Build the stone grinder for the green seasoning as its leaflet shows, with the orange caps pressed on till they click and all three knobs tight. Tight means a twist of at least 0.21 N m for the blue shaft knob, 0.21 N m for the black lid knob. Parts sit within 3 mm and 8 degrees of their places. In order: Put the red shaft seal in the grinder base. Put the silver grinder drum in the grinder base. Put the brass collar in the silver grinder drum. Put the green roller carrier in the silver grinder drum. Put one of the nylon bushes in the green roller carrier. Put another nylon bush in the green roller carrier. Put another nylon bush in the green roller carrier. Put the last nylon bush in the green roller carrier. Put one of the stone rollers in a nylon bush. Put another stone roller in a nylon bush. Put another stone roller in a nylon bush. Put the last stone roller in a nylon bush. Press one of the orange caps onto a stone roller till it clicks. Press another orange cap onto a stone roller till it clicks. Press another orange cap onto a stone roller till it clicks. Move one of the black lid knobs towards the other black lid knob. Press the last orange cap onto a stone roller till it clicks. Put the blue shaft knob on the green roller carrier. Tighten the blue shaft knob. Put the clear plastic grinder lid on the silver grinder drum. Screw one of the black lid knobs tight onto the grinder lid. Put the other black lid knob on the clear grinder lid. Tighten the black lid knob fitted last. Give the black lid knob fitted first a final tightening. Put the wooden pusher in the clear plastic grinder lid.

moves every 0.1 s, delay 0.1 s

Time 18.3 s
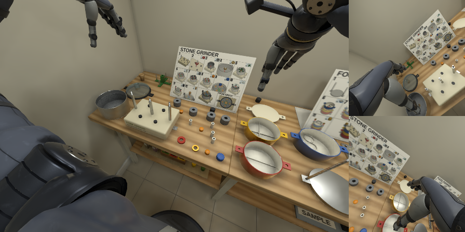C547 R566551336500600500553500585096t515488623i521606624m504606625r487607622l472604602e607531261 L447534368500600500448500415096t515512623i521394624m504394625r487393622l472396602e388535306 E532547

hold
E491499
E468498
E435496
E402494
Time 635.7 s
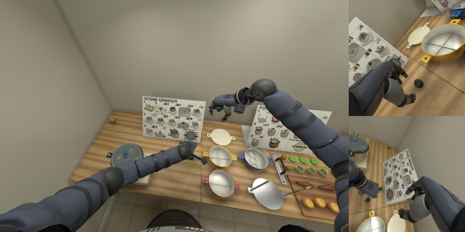C549 R551615350500600500428500570027t514518624i515575626m506544574r490540566l478539560e619588278 L526691338499600500453499412031t515485624i515421625m506456574r490460566l479461560e445622281 E500549

hold
hold
hold
hold
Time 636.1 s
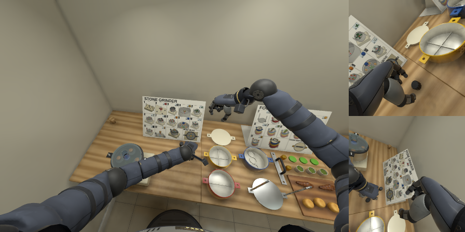C549 R551615350500600500428500570027t514518624i515575626m506544574r490540566l478539560e620588278 L527693339499600500453500412031t515485624i515421625m506456574r490460566l479461560e448622280 E500549

L501501500t500496500i501504500
L502503500t500495500i501505500l500500499
L503506500t500497500i500503500l500501500
L503508501t500494499i500505499
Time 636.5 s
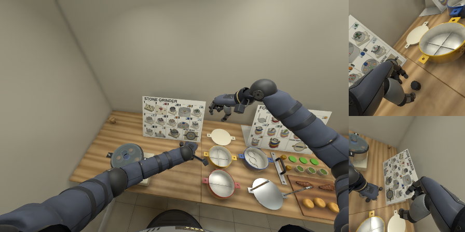C549 R551615350500600500428500570027t514518624i515575626m506544574r490540566l478539560e620588278 L528694339499600500453500412025t515481624i515425625m506456574r490460566l479461559e448622280 E500549

L504509501500501499500t499500500i499500500
L504510501t500501500e508497503
L502512500e507496504
L501511500t500501500l500499500e507497503
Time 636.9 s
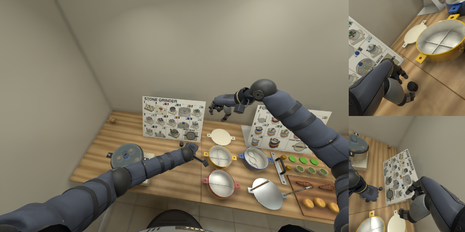C549 R551615350500600500428500570027t514518624i515575626m506544574r490540566l478539560e620588278 L529699339500600500453500412024t515480624i515426625m506456574r490460566l479462560e452622281 E500549

L500511500e506498503
L500509501e505498503
L500506500e503498504
L500503500e502497504
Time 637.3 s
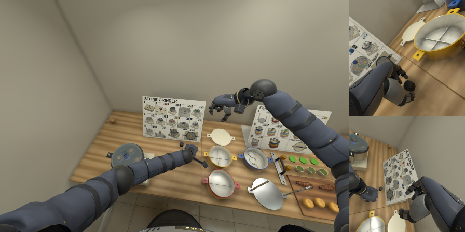C549 R551615350500600500428500570027t514518624i515575626m506544574r490540566l478539560e620588278 L529703339500600500453500412025t515481624i515425625m506456574r490460566l479461560e454620282 E500549

Le501498502
hold
hold
Lt500495500i500505500
L500500500
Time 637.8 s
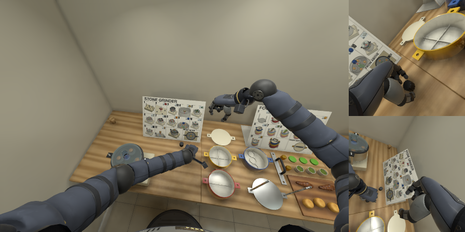C549 R551615350500600500428500570027t514518624i515575626m506544574r490540566l478539560e620588278 L529704339500600500453500412024t515481624i515426625m506456574r490460566l479461560e455620283 E500549

Li500505500
Lt500496500i500505500
Lt500496500i500505500
Lt500496500i500506500
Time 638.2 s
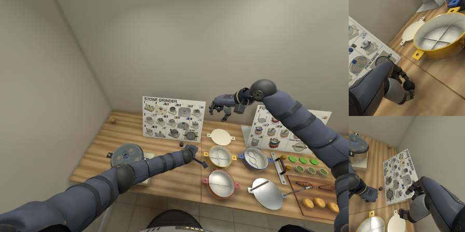C549 R551615350500600500428500570027t514518624i515575626m506544574r490540566l478539560e620588278 L529704339500600500453500412015t515475624i515432626m506457574r490460566l479461560e455620283 E500549

Lt500496500i501506500
Lt500497499i501504499
Lt500492498i501508498m500500498r500500498l500500498
Lt501487496i502512496m500500497r500500497
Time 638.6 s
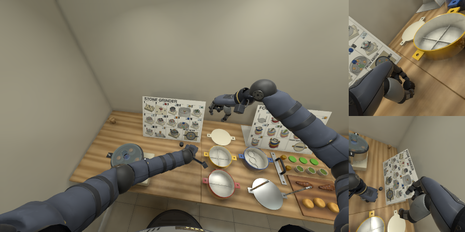C549 R551615350500600500428500570027t514518624i515575626m506544574r490540566l478539560e620588278 L529704339500600500453500412012t515473624i515435626m506456573r490460566l479461559e455620283 E500549

Lm500500497r500500497l501500497
Lt502486497i502513496m500500497r500500497
Lm500500497r500500497l501499498
Lm500500497r500500497l500500498
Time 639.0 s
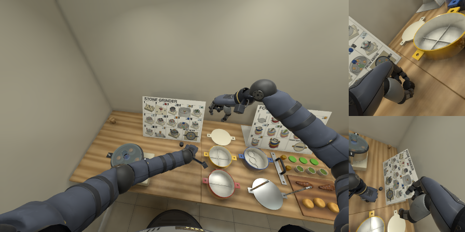C549 R551615350500600500428500570027t514518624i515575626m506544574r490540566l478539560e620588278 L529704339500600500453500412011t515472624i516436625m507456569r490460562l479460556e455620283 E500549

Lm500500497r500500497l500500498
hold
Lm500500497r500499497l500499498
hold
hold
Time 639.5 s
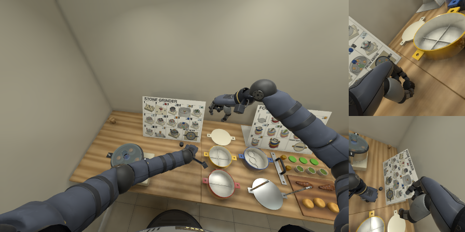C549 R551615350500600500428500570027t514518624i515575626m506544574r490540566l478539560e620588278 L529704339500600500453500412011t515472624i516436625m507456566r490460559l479460554e455620283 E500549

L499495500m500499498r499499499l500499498
L499488499e490497507
L497479499
L495471499r500499499
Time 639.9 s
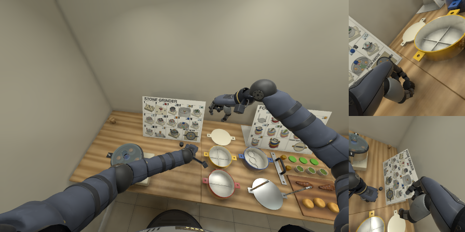C549 R551615350500600500428500570027t514518624i515575626m506544574r490540566l478539560e619588278 L529701339500600500453500412011t515472624i516436625m507455563r490458557l478459551e453620284 E500549

L490467497499499500500
L484466496499498501500
L476467496500497501500
L471470496500497500500e464493503
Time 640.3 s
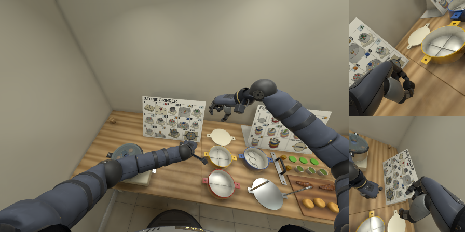C549 R551615350500600500428500570027t514518624i515575626m506544574r490540566l478539560e619588278 L524686338500600500455500411011t515472624i516436625m507455563r490458556l478458551e438618286 E500549

L467472497499496500500
L466472497499496500500
L467472496500496500500
L467472495500496500500
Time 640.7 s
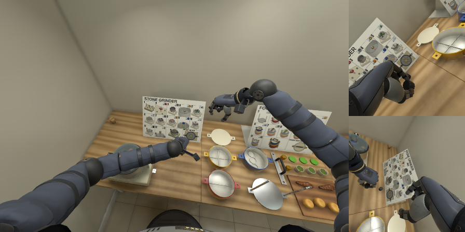C549 R551615350500600500428500570027t514518624i515575626m506544574r490540566l478539560e620588277 L510673336500600500460500408011t515472624i516436625m507455563r490458556l478458551e423615286 E500549

L467472496499496500500
L467473496499497501500e469486499
L468473497500497501500e470484499
L468474497500496500500
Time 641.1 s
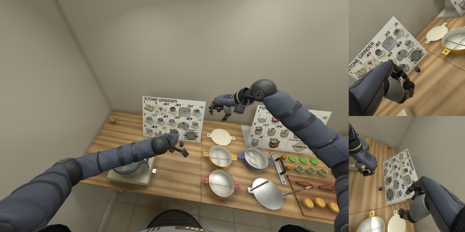C549 R551615350500600500428500570027t514518624i515575626m506544574r490540566l478539560e620588278 L497662334500600500464500407011t515472624i516436625m507455563r490458556l478458551e412611285 E500549

L466476496500496500500
L464480495499496500500
L461486496499496501500
L459491497500496500500
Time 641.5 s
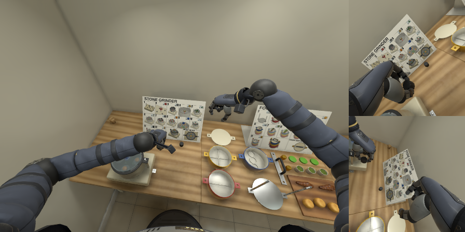C549 R551615350500600500428500570027t514518624i515575626m506544574r490540566l478539560e620588278 L482652332500600500470500405011t515472624i516436625m507455563r490458556l478458551e399604281 E500549

L458493497500496500500e468480482
L458494497499496500500e469478481
L458495497500496500500e471477479
L458495497500496500500
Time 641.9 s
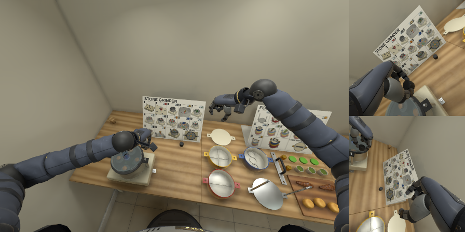C549 R551615350500600500428500570027t514518624i515575626m506544574r490540566l478539560e620588278 L464648331500600500476500403011t515472624i516436625m507455563r490458556l478458551e385596272 E500549

L458494497500496500500
L457495497500496500500
L457497496499496500500t503487496r500499500
L457499496499497500500
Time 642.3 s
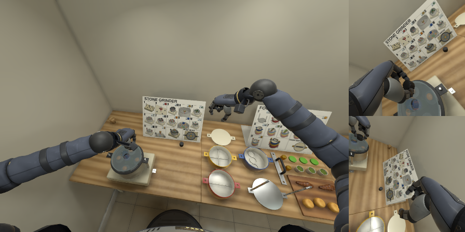C549 R551615350500600500428500570027t514518624i515575626m506544574r490540566l478539560e620588278 L446646330500600500482500402011t515472624i516436625m507455563r490458556l478458551e374586262 E500549

L456500496500497501500
L456501495500497501500
L458503494500497500500
L461506495500497500500
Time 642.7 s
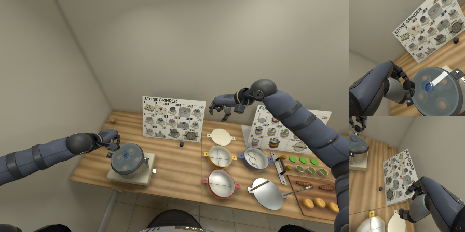C549 R551615350500600500428500570027t514518624i515575626m506544574r490540566l478539560e620588278 L427646327499600499486499401011t517472624i516436625m507455563r490457556l478458551e367574251 E500549

L470513497500498500500
L481519498
L490519500
L495514500t500487497
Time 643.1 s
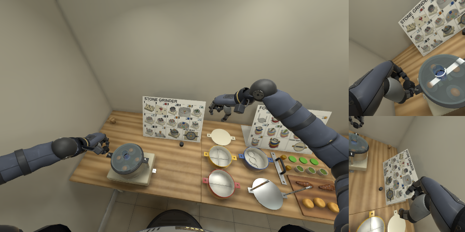C549 R551615350500600500428500570027t514518624i515575626m506544574r490540566l478539560e620588278 L413652326500600499489499401011t517472624i516436625m507455563r490457556l478458551e365569246 E500549

L499507500
hold
hold
hold
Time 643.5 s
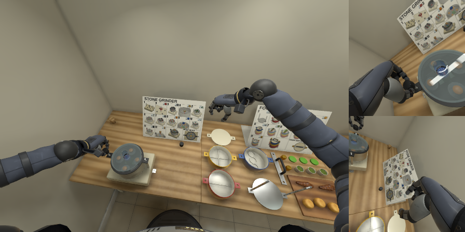C549 R551615350500600500428500570027t514518624i515575626m506544574r490540566l478539560e620588278 L412655326500600499489499401011t516472624i516436625m507455563r490457556l478458551e365570246 E500549

L500501500
L500502501
L501504501
L501505500
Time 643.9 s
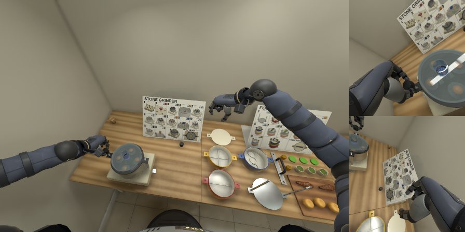C549 R551615350500600500428500570027t514518624i515575626m506544574r490540566l478539560e620588278 L412656326500600499489499401011t516472624i516436625m507455563r490457556l478458551e365570246 E500549

L500507500
L500507500500500499500
L501507500
L501506501
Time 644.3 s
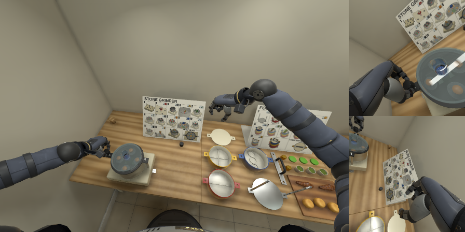C549 R551615350500600500428500570027t514518624i515575626m506544574r490540566l478539560e620588278 L412659326501600499490499401011t516472624i516436625m507455563r490457556l478458551e365572247 E500549

L500504501
L500502500
hold
hold
